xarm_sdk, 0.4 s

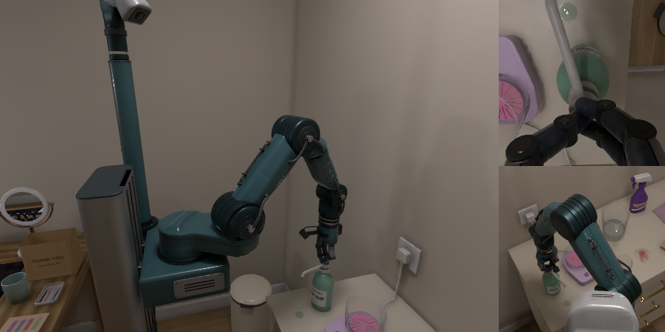R 471 11 177, 0 0 -100, 0 100 0, 0, tips 0 0 120, 10 1 121, -10 2 121. Camera 56 -636 718, 25 92 -31, 97 -26 -1
arm.set_servo_cartesian([470.6, 11.2, 176.6, 180.0, 0.2, 180.0])
arm.set_gripper_position(0)
arm.move_thumb(0.0, -0.4, 119.9)
arm.move_index(9.7, 1.5, 121.2)
arm.move_middle(-9.7, 1.5, 121.2)

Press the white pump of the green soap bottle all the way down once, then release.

arm.set_servo_cartesian([469.6, 11.0, 168.5, 180.0, -0.1, 180.0])
arm.move_thumb(0.0, 10.9, 113.3)
arm.move_index(9.7, -7.1, 116.9)
arm.move_middle(-9.7, -7.1, 116.9)
